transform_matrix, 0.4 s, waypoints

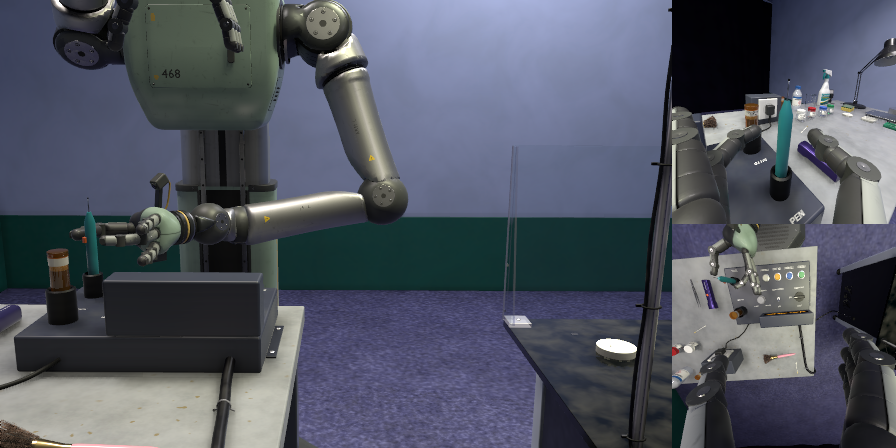R 556 64 425, 0 0 -100, 0 100 0, 126, tips 0 -75 145, 23 74 147, 0 74 147, -23 74 147. L 433 -104 142, 82 -57 7, -57 -82 0, 54, tips 0 37 145, 23 -100 131, 0 -35 147, -23 -102 130. Camera 1367 273 352, -98 -1 -20, -1 100 0
right matrix: -1.000 0.000 -0.002 0.556 0.000 1.000 -0.002 0.064 0.002 -0.002 -1.000 0.425; gripper: 0.126; thumb: 0.000 -0.075 0.145; index: 0.023 0.074 0.147; middle: 0.000 0.074 0.147; ring: -0.023 0.074 0.147
left matrix: -0.061 -0.573 0.818 0.433 0.040 -0.820 -0.571 -0.104 0.997 -0.002 0.073 0.142; gripper: 0.054; thumb: 0.000 0.037 0.145; index: 0.023 -0.100 0.131; middle: 0.000 -0.035 0.147; ring: -0.023 -0.102 0.130

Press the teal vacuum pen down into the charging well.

right matrix: -1.000 0.000 -0.001 0.556 0.000 1.000 -0.001 0.065 0.001 -0.001 -1.000 0.426
left matrix: -0.061 -0.573 0.817 0.428 0.040 -0.820 -0.571 -0.101 0.997 -0.002 0.073 0.141; gripper: 0.055; thumb: 0.000 0.038 0.145; index: 0.023 -0.104 0.128; middle: 0.000 -0.036 0.147; ring: -0.023 -0.103 0.129
